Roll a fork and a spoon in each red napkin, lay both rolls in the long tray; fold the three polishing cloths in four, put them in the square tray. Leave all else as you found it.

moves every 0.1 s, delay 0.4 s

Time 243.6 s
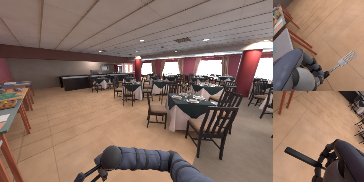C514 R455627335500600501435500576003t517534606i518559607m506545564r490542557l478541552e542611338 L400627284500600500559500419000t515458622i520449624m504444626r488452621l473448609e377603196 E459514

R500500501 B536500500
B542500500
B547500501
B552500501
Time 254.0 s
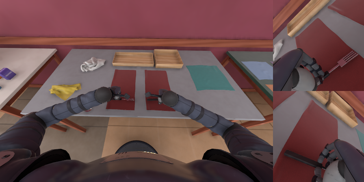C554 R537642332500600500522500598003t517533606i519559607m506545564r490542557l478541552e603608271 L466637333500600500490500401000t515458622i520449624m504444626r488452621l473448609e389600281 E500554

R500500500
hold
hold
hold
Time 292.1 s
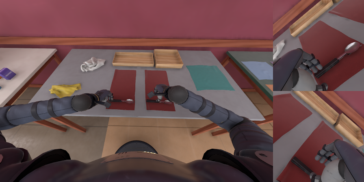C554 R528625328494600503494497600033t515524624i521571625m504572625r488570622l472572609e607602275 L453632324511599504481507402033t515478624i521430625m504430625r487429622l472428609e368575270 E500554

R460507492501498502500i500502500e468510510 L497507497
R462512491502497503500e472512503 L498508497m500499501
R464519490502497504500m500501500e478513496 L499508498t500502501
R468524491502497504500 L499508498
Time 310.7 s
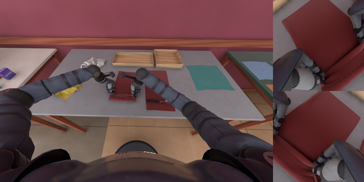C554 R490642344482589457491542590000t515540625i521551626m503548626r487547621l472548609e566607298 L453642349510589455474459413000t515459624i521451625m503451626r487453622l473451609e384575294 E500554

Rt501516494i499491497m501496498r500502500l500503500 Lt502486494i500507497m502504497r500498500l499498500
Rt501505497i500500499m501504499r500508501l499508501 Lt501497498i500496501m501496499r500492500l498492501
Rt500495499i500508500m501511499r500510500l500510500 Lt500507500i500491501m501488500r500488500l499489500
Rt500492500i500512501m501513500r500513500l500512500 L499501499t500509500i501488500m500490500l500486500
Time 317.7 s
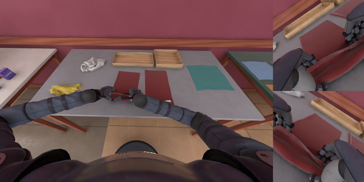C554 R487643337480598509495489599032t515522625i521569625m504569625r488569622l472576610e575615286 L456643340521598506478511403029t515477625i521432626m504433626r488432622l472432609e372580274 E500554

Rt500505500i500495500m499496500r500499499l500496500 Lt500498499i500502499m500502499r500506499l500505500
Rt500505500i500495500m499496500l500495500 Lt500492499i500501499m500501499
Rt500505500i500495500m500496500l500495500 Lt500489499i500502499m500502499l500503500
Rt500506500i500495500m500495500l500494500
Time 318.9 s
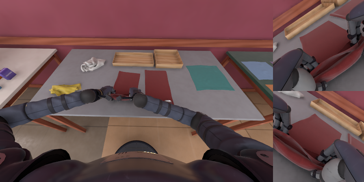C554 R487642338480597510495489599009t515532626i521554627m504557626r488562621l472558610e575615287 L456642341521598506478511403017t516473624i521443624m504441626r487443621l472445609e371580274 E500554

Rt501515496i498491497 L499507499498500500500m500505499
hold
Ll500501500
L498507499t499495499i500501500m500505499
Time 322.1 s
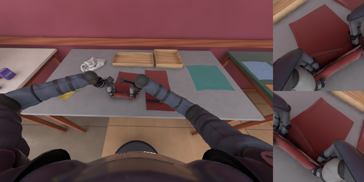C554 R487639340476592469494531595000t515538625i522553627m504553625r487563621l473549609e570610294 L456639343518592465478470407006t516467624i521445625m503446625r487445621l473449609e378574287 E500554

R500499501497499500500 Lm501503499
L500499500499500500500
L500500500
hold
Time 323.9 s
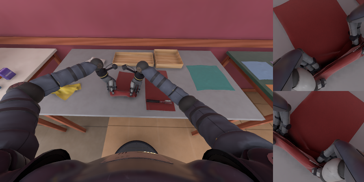C554 R488638344474571435493566575000t515538625i522553626m504553625r487563621l473549609e562602303 L456638347515571432479435427006t516467624i521446625m504447625r487446620l473450609e393574302 E500554

R501504506491500501500i499493498 L501505505491500501500r500500501
R500503505494500501500 L500505504494500501500
R500503502497500500500m500498499 L500503502m500503499
R500503501t500510497r500502501 L500501501499501500500r500501499
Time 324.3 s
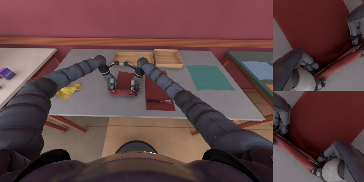C554 R488638347473558423491578562000t515538625i522553627m504553625r487563621l473549609e555597307 L456638350514558419481422441006t516467624i521446625m504447625r487446621l473450609e403575308 E500554

R500502500t500511497i499492497r500502501 L500501500r500501499
Rt501512496m500498499 L500501500500500500500i500506498
Rt501513496i499491497r500502501
Ri499490497r500501501
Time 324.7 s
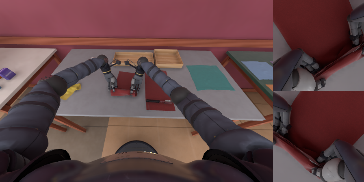C554 R488639349472549418490584553000t515538625i522553626m504553625r488560620l473549609e550594309 L456639352513550414482416449006t516467624i521446625m504447625r487446622l473450609e410576311 E500554

Rt501513496
Rm500497499 Li499506498
Rr500501500
hold
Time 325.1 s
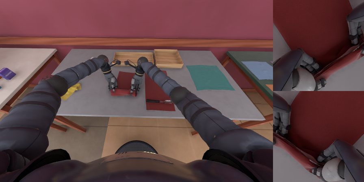C554 R488639349472549418491584553000t515539625i522554627m504553625r488559621l473549609e550593309 L456639352513549414482416449006t516467624i521446625m504447625r487447621l473450609e411576312 E500554

Ri498491497 Lr500499500
R500500500t500509497i499496498m500501499r499502501l499504501 L500500501t500493498i500502499m500499499r500497501l499496501
Rt500500499i500506501m500506500r499503501l499509501 Lt499498500i500496500m500494500r500493501l501493500
R500500501t500495499i500503498m500509500r499504501l500514500 L500499501t499501500i500492500m500491500r500491501l500487500
Rt500494499i500510500r500504501l500511500 Lt499502500i500492500m500491501r500493500l500492500
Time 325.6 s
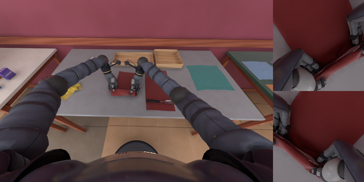C554 R488639349472549418491584554000t515538625i522553626m504552625r488558620l473549609e550594309 L456639352513549414482416449006t516467624i521446625m504447625r487447621l473450609e411576312 E500554

Ri499512499m500505500r500505501 Lm500492501l500493500
Ri499506500m500504501l500502500 Li500498500m499494501r500497500l500496500
Rm500504501r500504501 Lm499494501r500497500
Rm500504501
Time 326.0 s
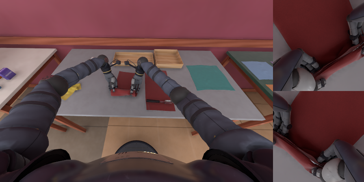C554 R488639349472549418491584553004t515537625i522555627m504557625r488558621l472558609e550593309 L456639352513549414482416449009t516467624i521442625m504443624r487441622l473443609e411576312 E500554

Rm500505501r499504501
R501501502500500500500 L500502503500500500500r500497501
R501501506501500500500r499504501 L500501506501500500500m500494501
R501500509502500500500 L500500509502500500500
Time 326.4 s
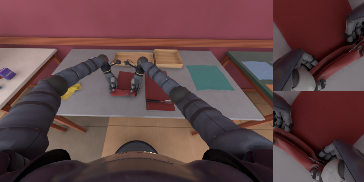C554 R488639349472550418491584554014t515532624i521563626m504560625r488561621l472564609e550593310 L456639353513550414482416449016t515469624i521437625m504438625r488438621l473435609e411576312 E500554

R501499511502500500500m500504502 L501499511503500499500m500495502
R501497512504500500500 L501497512504500499500
R501495512506500500500m500502501 L501495512505500500500r500501500
R501492510507500499500m500499500r500499500 L501492510507500499500r500502500
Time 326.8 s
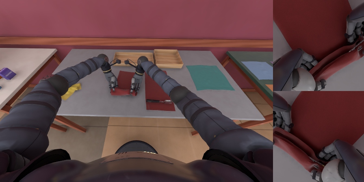C554 R488639351472551418491583555015t515532624i521562626m504562625r487563622l472564609e550593310 L457639354513551415482417448017t515469624i521437625m504437625r488436621l473435609e411576312 E500554

R501490509509500499500m500497499r501497499 L502490508509500499500m500503499
R500490508510500500500 L501490507510500499500t500499500m500503499r500504500l500503500
R500490506510500500500 L500490507510500499500t500495499i500503500m500504499r500505500l500504500
R501490503511500499500 L500490504511500499500t501490498i500505499m500503499l500504500e481491493
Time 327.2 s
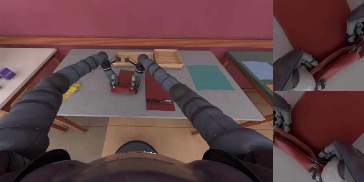C554 R489637356473556422491579560017t515532624i521562626m504565626r487565622l472564609e549590311 L457637359513557419481421442019t515469624i521437625m504433626r488435622l473435609e413575313 E500554

R500490499512501499500 L500490499512500499500t500501501i500499500m500501500r500498500l500497500
R500490496512501499500 L499490496512500499500t500505501i500498500r500496500
R500490495512500499500 L499490495512499499500
R499491495512500499500 L500490495512499499500
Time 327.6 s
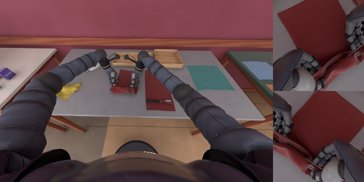C554 R489633359473568432492569572016t515531624i521562626m504562626r488562621l472564609e553590311 L457633362514568428480431431014t515466624i521439625m504437625r488440622l472438609e408572311 E500554

R500491496512500499500 L500491496512500499500
R500492497510500499500 L500492497510500499500
R500495497507500500500 L500494497507500499500
R500497498 L500497498504500499500
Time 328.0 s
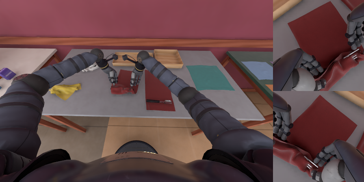C554 R489629358474580446494554584016t515531624i521562626m504562626r488562621l472564609e560593309 L457629362515580443479446419016t515469624i521438625m504437626r488437622l472435609e397570306 E500554

R500499500501500500500
hold
hold
hold
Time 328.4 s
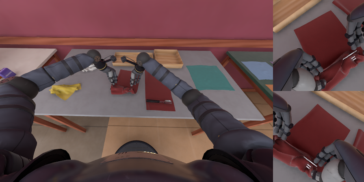C554 R489627358475587458494542591016t515531624i521562626m504562626r488562621l472564609e564595308 L457627361516587454479458412017t515469624i521438625m504437626r488437622l472435609e390568302 E500554

hold
hold
R501499499
R509497496503499498500 L502498497503500501500
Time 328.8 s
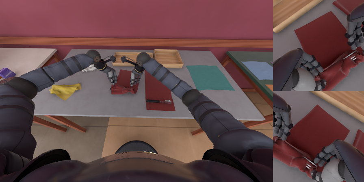C554 R489627358475587458494542591016t515531624i521562626m504562626r488562621l472564609e565595307 L457627361517588455479458412017t515469624i521438625m504437626r488437622l472435609e390568301 E500554

R518495492506498497500e521499497 L504497494506500502500
R526493488509497496500 L505495491509499503500
R532491486511496495500 L507495489511498503500
R533490485511496494500 L507495488512498503500
R533490486511496494500 L507495488512498503500
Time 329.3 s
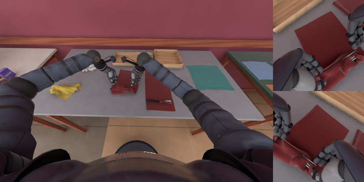C554 R491626357477588460494540591016t515531624i521562626m504562626r488562621l472564609e566595307 L458626360516588456479460411017t515469624i521438625m504437626r488437622l472435609e389568301 E500554

R533491486511496494500 L507495488512499503500
R534491485511497494500 L507495488511499503500e495496496
R534491485512497494500 L507495488511498503500e497499497
R532492486511496494500 L507495490511498503500e498501498
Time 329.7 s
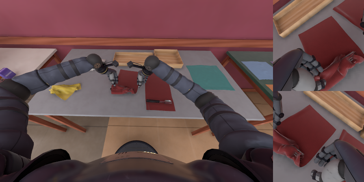C554 R504622352485595473492526596016t515531624i521562626m504562626r488562621l472564609e581595303 L460624357513595471482474405017t515469624i521438625m504437626r488437622l472435609e385567298 E500554

R524494489508497496500 L506497492509499502500e500503499
R515496493505498497500 L504498495506500501500
R507498497 L501500497
hold
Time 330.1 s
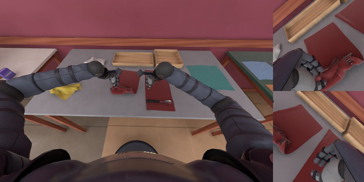C554 R519619346495599491488508599016t515531624i521562626m504562626r488562621l472564609e596593295 L463622352509599489486491401017t515469624i521438625m504437626r488437622l472435609e383567295 E500554

hold
hold
hold
Lt507497500i500492501m500498500
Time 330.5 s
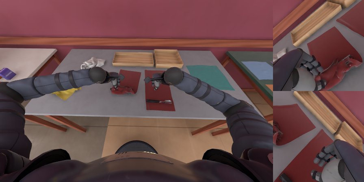C554 R527616343500600500485500599016t515531624i521562626m504562626r488562621l472564609e603591290 L465621350507600499487500401017t515469624i521438625m504437626r488437622l472435609e382568295 E500554

R500500500 Lt531483495i502467500m500488504r499491502l499498500
Lt547466482i504441489m500447501r498469503l496487500
Lt541451466i505436475m500430489r496442492l491469495
Lt514447458i503456475m501437478r496436478l489455484
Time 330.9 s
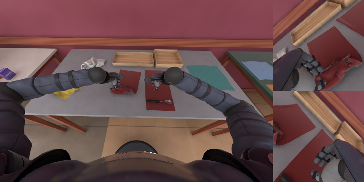C554 R527617343500600500485500599016t515531624i521562626m504562626r488562621l472564609e603591290 L465622350507600499487500401017t515469624i521438625m504437626r488437622l472435609e382568295 E500554

Lt491459466m501465480l491461479
Lt489479482i501492491m500484487l496476483
Lt492492493m500488487r500492492l500490491
Lt496497498m500489487r500494494l501496495
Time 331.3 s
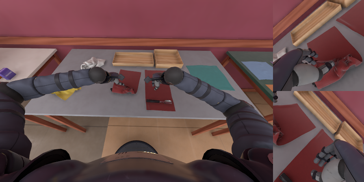C554 R527617343500600499485501599016t515531624i521562626m504562626r488562621l472564609e603591290 L465622350507600499486500401039t564437607i525379616m504387628r485403624l468419609e383568295 E500554

Li500499499m500491489l501498497
Ll500498497
Lt499500501m500498498l500498498
Lm500501500
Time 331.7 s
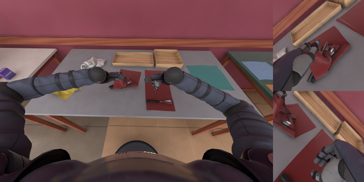C554 R527617343500600499485501599016t515531624i521562626m504562626r488562621l472564609e604591290 L465622350507600499486500401029t559398574i527358598m504350605r483359602l459378587e383568295 E500554

Lt500500501m500502502l499498497
Lm500501500
Lm500499499
Lt501500500m500499498
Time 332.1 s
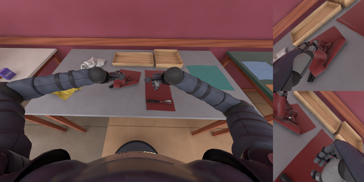C554 R527617343500600499485501599016t515531624i521562626m504562626r488562621l472564609e603591290 L465622350507600499486500401032t555396573i527356597m504341595r482355598l461379587e383568295 E500554

Lm500499499l500498498
Lm500501501
Lt501500500m500502502l500498497
Lt499500500
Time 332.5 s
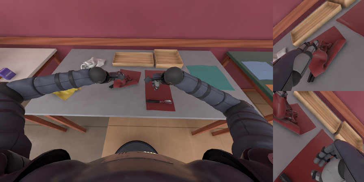C554 R527617343500600499485501599016t515531624i521562626m504562626r488562621l472564609e603591290 L465622350507600499486500401030t556396574i527356597m504345601r482355598l460379587e383568295 E500554

Lt499500500
Lt499500500
Ll499498498
Lt498499500
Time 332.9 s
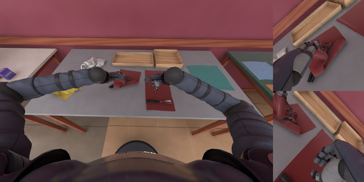C554 R527617343500600499485501599016t515531624i521562626m504562626r488562621l472564609e603591290 L465622350507600499486500401030t557396574i527356597m504346601r482355598l460377586e383568295 E500554

Lt499500500l499498497
Lt501500500l500498498
Lt501500500l500500499
Ll500501501
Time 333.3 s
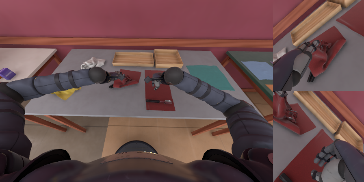C554 R527617343500600499485501599016t515531624i521562626m504562626r488562621l472564609e603591290 L465622350507600499486500401030t557397574i527356597m504347602r482355598l461378587e382568295 E500554

hold
Lt499500500
Lt501500500
Lt502501500i499501501
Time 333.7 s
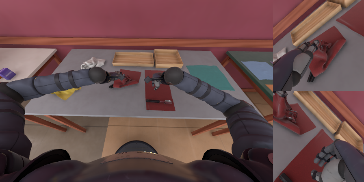C554 R527617343500600499485501599016t515531624i521562626m504562626r488562621l472564609e603591290 L465622350507600499486500401030t557396574i527356597m504347602r482355598l460376584e382568295 E500554

Lt516513508i497507509m499514512r500504504
Lt522540525i493519518m499561524r501534521l502515512
Lt506569541i491528521m501598497r505583512l509553518
Lt467586542i492527517m503586460r507595470l517578491
Lt440577524i496516508m502544454r506563450l515562462
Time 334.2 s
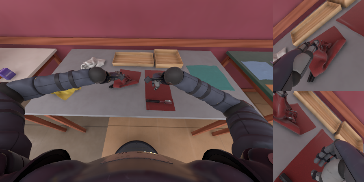C554 R527617343500600499485501599016t515531624i521562626m504562626r488562621l472564609e603591290 L465622350507600499486500401030t557396574i527357597m504347602r482355598l460377585e382568295 E500554

Lt453543508i498510504m501511474l515526462
L500499500t474520498m501503489l505503482
Lt491509497m500500490r500500494l502500494
L500500501500499500500t495499500i500502501m500500494r500499496l500499496
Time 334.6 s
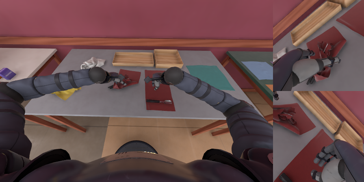C554 R527617343500600499485501599016t515531624i521562626m504562626r488562621l472564609e603591290 L465622350507600499486500401034t567464617i517384619m505446603r488441608l464436601e383568295 E500554

L496501503500494501500t498487500i500510500m500499500
L491502507500487502500t499485498i500511500m500500503
L488502509500483502500t500489495i500510495
L488503509500483502500t500491490i500512485
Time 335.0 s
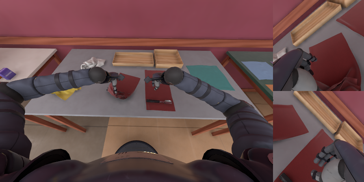C554 R527617343500600499485501599016t515531624i521562626m504562626r488562621l472564609e604591290 L465621350507600499486500401067t518509624i515398625m506457574r490461569l479461563e383568295 E500554

L488503509500483502500t501489485i501512483
L488503510499483502500t500493496i500502499m500500499r500500499l501500499
L489503510499483502500t499500498i500499499m500499500l501500500e509501508
L488503509500483502500t499501499i500501498m500500499e509500508
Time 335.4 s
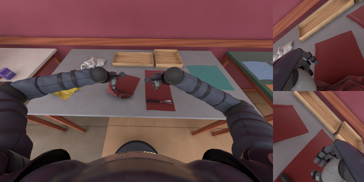C554 R527617343500600499485501599016t515531624i521562626m504562626r488562621l472564609e603591290 L461622353505600500503500400046t516495622i515411624m506457574r490460566l478461560e384569296 E500554

L488503509500483502500t500497496i501505494m500500498r500500499l500500499
L489503509500483502500t500493497i501506497m500500497r500500497l500500497
L489506510500483501500t500501498i500499498m500500501r500500501l500501500
L490511510500483501500t499503501i499498500r500500501
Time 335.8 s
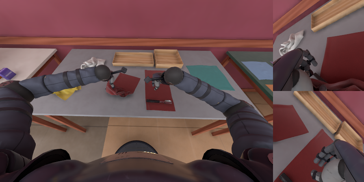C554 R527617343500600499485501599016t515531624i521562626m504562626r488562621l472564609e604591290 L456624357503600500529499404033t516486613i515419615m506456574r490460566l479461559e388570299 E500554

L491516510499483501500t500501498i499498499l500500502
L493518510500483501500i500500499
L493520509500483500500i500500499
L493520509500483500500e514508506
